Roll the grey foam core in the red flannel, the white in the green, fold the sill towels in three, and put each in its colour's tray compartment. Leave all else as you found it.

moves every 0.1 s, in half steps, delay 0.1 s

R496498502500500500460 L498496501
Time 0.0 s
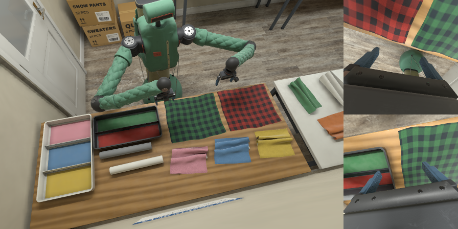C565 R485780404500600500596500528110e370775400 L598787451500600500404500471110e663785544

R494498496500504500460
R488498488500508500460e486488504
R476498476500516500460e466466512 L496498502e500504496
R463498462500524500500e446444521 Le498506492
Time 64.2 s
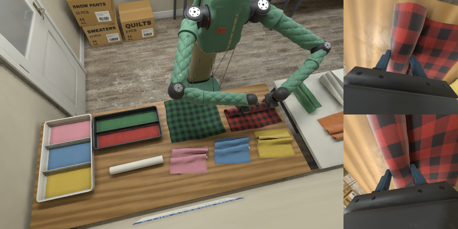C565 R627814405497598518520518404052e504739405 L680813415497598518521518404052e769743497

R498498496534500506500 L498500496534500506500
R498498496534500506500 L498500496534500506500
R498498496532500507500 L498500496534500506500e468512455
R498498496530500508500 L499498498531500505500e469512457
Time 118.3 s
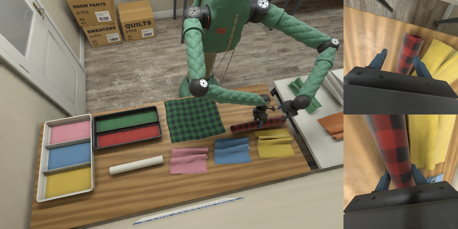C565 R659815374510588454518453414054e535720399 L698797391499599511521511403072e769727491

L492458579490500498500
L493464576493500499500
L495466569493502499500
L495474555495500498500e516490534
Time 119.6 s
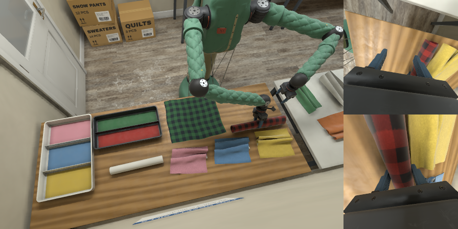C565 R659815374510589454518453413054e535721399 L696785415501600501521501402072e779722511

R482452517521500503500
R473444522527500505500
R463438524532500507500e478474499
R459438526534500506500
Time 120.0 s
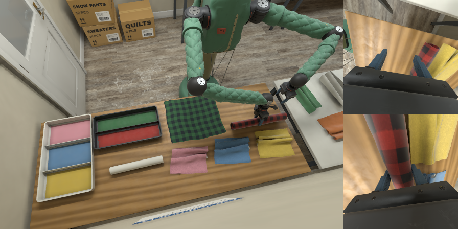C565 R656806378507594467519466408054e531716399 L696785415501600501521501402072e779722511

R459436526534500506500
R461444525529500506500
R466446522527500505500
R473462517520500504500
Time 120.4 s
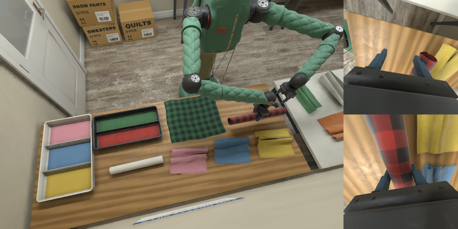C565 R648794383503599489520488403053e523711399 L696785415501600501521501402072e779722511

R479472512515500504500
R488486508
hold
hold
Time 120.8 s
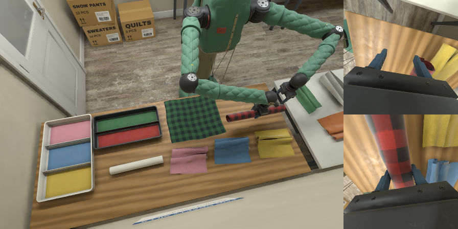C565 R644789385500600500520499402053e520709399 L696785415501600501521501402072e779722511

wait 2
B500499500
B500498500
B500497500
B500496500
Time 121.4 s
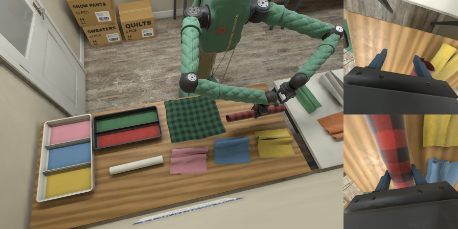C565 R644789385500600499520499402053e520709399 L696785415501600501521501402072e778722511

B499495500
B499493500
B499492500
B500492500
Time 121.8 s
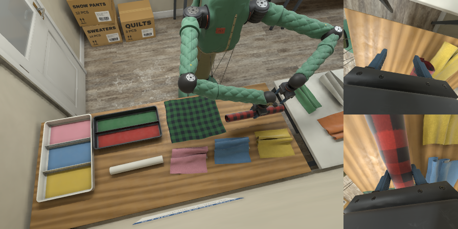C565 R642789385500600499520499402053e518709399 L694785415501600501521501402072e776722510

B500492500
B499490500
R499496503 L498498501 B499489500
B499490500
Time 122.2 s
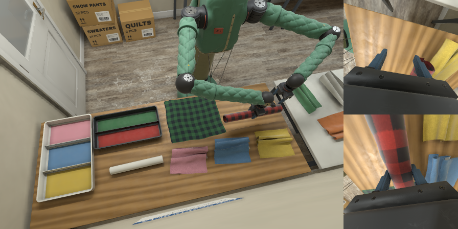C565 R638789384500600499520499402053e514709398 L691785414501600501521501402072e772722510

B499489500
B499489500
B499489501
B499489500
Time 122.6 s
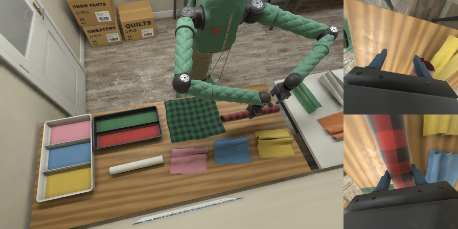C565 R634789384500600499520499402053e510709398 L686785414501600501521501402072e768722509

B499489500
B499489500
B499489500
B500490500
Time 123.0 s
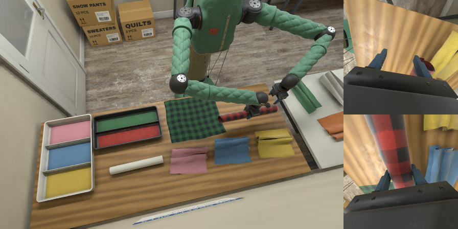C565 R630789384500600499520499402053e505709397 L682785413501600501521501402072e764722509

B500490500
B499491500
B499492500
B499493500
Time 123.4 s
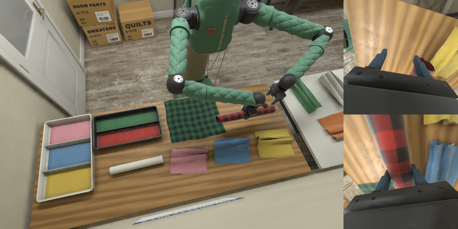C565 R625789383500600499520499402053e501709397 L677785413501600501521501402072e759722509

B500494500
B500495500
B500496500
hold
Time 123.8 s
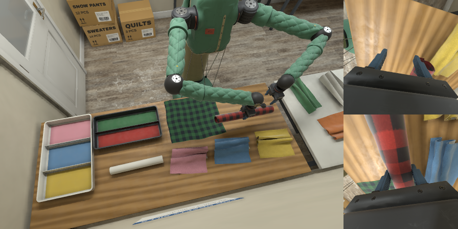C565 R623789383500600499520499402053e499709396 L675785413501600501521501402072e757722508

B500499500
hold
B500499500
B500498500
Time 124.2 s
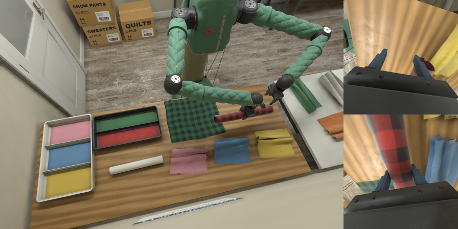C565 R622789383500600499520499402053e498709396 L674785412501600501521501402072e756722508

B499497500
B499496500
B500495500
B500494501
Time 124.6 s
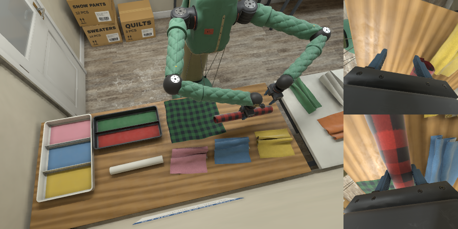C565 R621789382500600499520499402053e496709396 L673785412501600501521501402072e755722508

B499493500
B499492500
B499491500
B499490500
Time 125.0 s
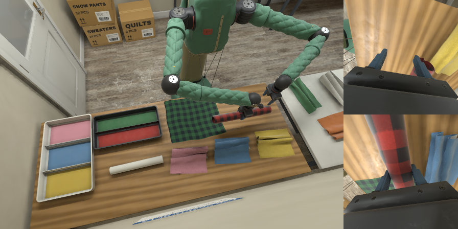C565 R619789382500600499520499402053e494709396 L670785412501600501521501402072e753722508

B499490500
B500490500
B500489500
B499489500
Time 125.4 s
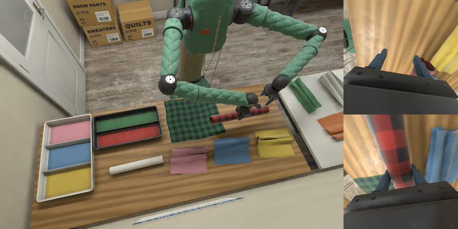C565 R614789382500600499520499402053e489709395 L666785412501600501521501402072e747722507

B499489500
B499488500
B499488500
B499489500
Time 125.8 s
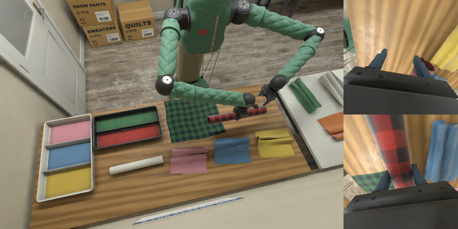C565 R610789381500600499520499402053e486709395 L662785411501600501521501402072e744722507

B499490500
B499489500
B499490500
B499491500
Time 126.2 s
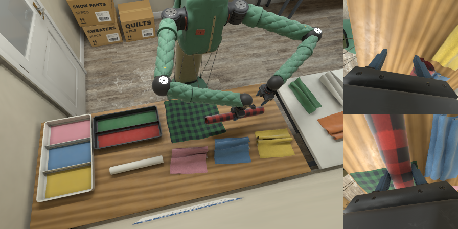C565 R606789381500600499520499402053e481709394 L658785411501600501521501402072e739722506

B500492500
B500492500
B499493501
B499494500
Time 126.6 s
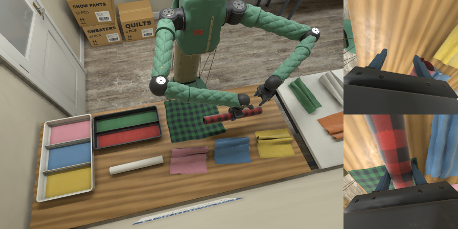C565 R602789380500600499520499402053e478709394 L654785410501600501521501402072e736722506

B500496500
B500497500
B500498500
hold
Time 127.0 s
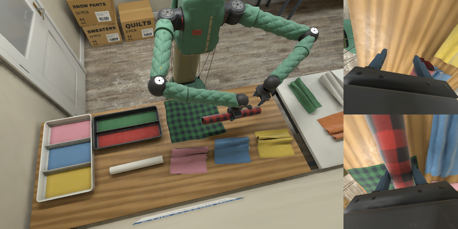C565 R600789380500600499521499402053e476709394 L652785410501600501521501402072e734722506

B500499500
B500498500
R496496502 B500498500
B500497500
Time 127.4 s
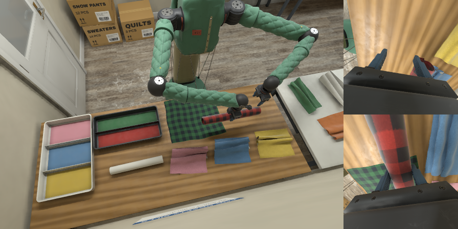C565 R600789380500600499521499402053e475709394 L652785410501600501521501402072e734722506

B499496500
B499494500
B499493500
B500492501
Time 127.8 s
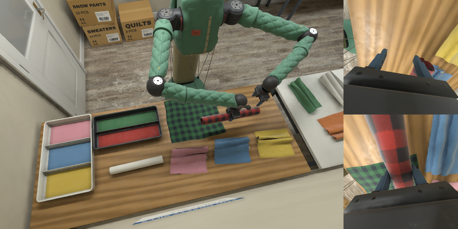C565 R598789380500600499520499402053e474709394 L650785410501600501521501402072e732722505

B500492500
B499491500
B499490500
B499490500
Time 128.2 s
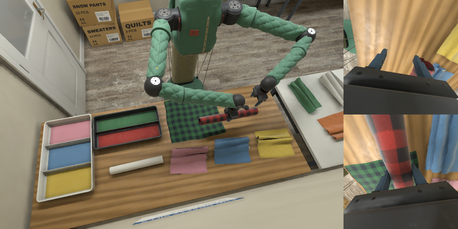C565 R595789379500600499520499402053e470709393 L647785409501600501521501402072e729722505

B499490500
B499489500
B499488500
B499489500
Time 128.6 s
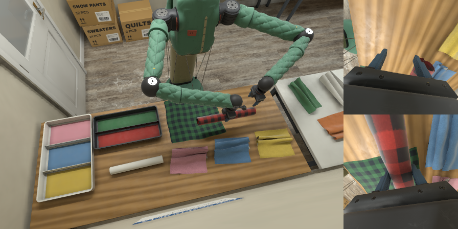C565 R591789379500600499521499402053e466709393 L642785409501600501521501402072e724722505

B499489500
B500489500
B500489500
B499489500
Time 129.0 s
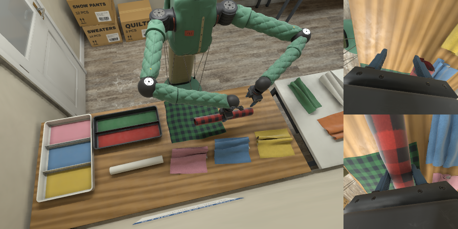C565 R585789378500600499521499402053e461709392 L637785408501600501521501402072e719722504

B499490500
B499490500
B499491500
B499492501
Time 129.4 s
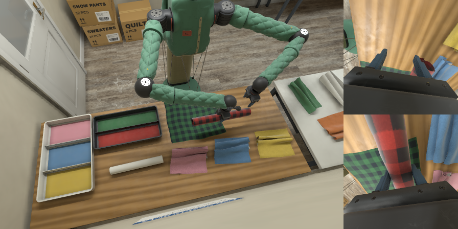C565 R582789378500600499521499402053e457709391 L634785408501600501521501402072e716722504

B500494500
B500494500
B500495500
B500496500
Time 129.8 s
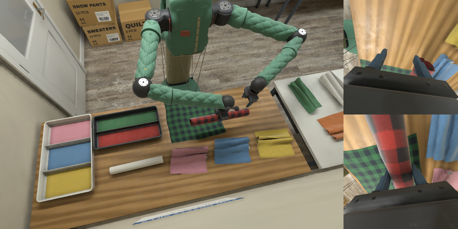C565 R579789377500600499521499402053e455709391 L631785407501600501521501402072e713722503

hold
B499499500
hold
B500499500
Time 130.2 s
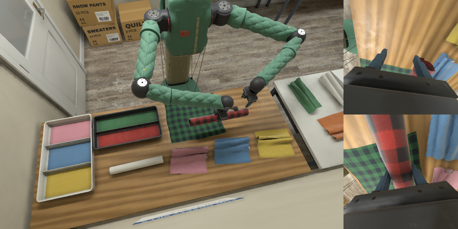C565 R578789377500600499521499402053e454709391 L630785407501600501521501402072e712722503

B500498500
R496498500502500499500 B500497500
B500496500
B500494500
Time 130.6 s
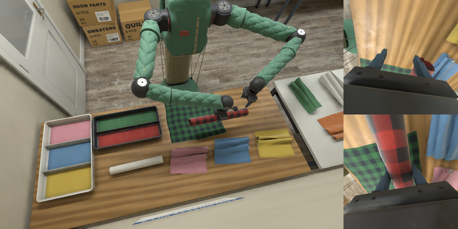C565 R577789377500600500521500402053e452710391 L629785407501600501521501402072e710722503

R499496503 B499493501
B499493501
R499496503500500500504 B499492500
B500491500
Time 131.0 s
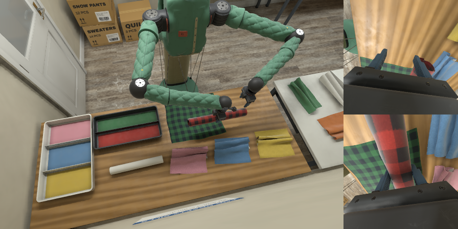C565 R575789377501600500521500402053e450710390 L627785407501600501522501402072e708722503

B500491500
B499490500
B499489500
R497494504 B499489500
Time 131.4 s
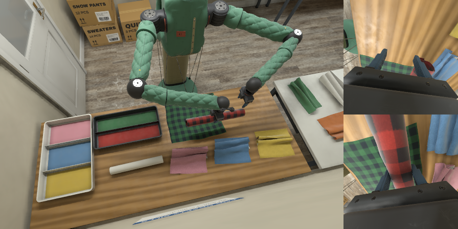C565 R571789376500600500521500402053e447710390 L623785406501600501522501402072e705722503

B499489500
B499489500
B499489500
B499489500
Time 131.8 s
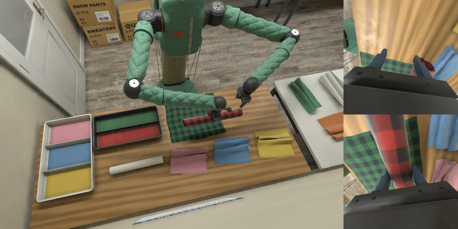C565 R566789376500600500521500402053e441710389 L618785406501600501522501402072e699722502

B499489500
B499489500
B499490500
B499490500
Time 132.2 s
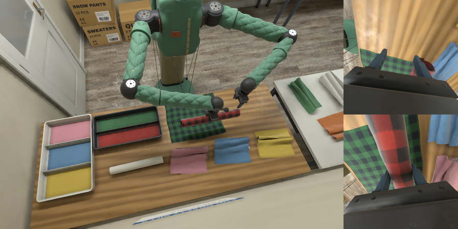C565 R562789375500600500521500402053e438710389 L614785406501600501522501402072e696722502

B500491500
B500492500
B499492500
B499493500
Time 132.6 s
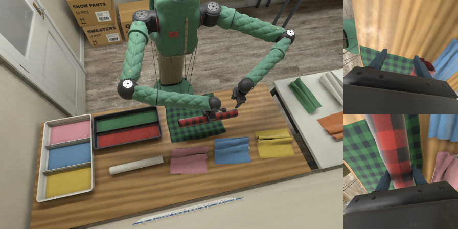C565 R558789375500600500521500402053e434710388 L610785405501600501522501402072e692722501

B500494500
B500496500
B500497500
B500498500
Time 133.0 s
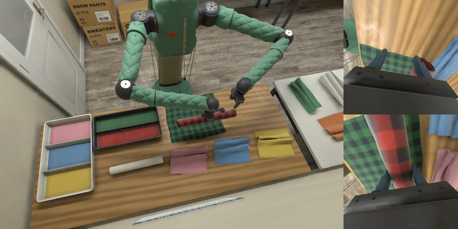C565 R556789375500600500521500402053e432710388 L608785405501600501522501402072e690722501

hold
B500499500
B500498500
B499497500
